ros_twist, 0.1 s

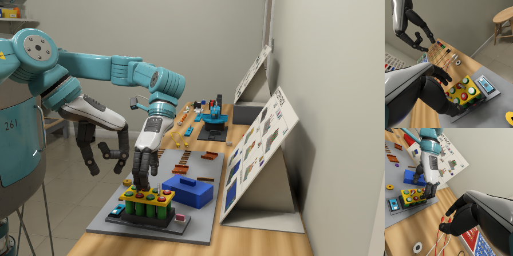R 440 -266 198, 0 0 -100, 97 24 0, 12, tips 15 28 125, 15 66 125, 6 44 74. L 492 -126 115, 1 0 -100, 15 99 0, 62, tips 15 -5 124, 23 -83 125, 7 -83 125. Camera 611 -827 442, -3 96 -28, 100 4 2

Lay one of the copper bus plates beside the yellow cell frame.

right_twist: {linear: {x: 0.000, y: 0.000, z: 0.000}, angular: {x: 0.00, y: 0.00, z: 0.00}}
right_gripper: {position: 0.012}
right_thumb: {thumb_x: 0.000, thumb_y: 0.000, thumb_z: 0.000}
right_index: {index_x: 0.000, index_y: 0.000, index_z: 0.000}
right_middle: {middle_x: 0.000, middle_y: 0.000, middle_z: 0.000}
left_twist: {linear: {x: 0.030, y: 0.098, z: 0.044}, angular: {x: 0.01, y: -0.01, z: 0.67}}
left_gripper: {position: 0.056}
left_thumb: {thumb_x: 0.002, thumb_y: -0.034, thumb_z: 0.000}
left_index: {index_x: 0.000, index_y: 0.000, index_z: 0.000}
left_middle: {middle_x: 0.000, middle_y: 0.000, middle_z: 0.000}
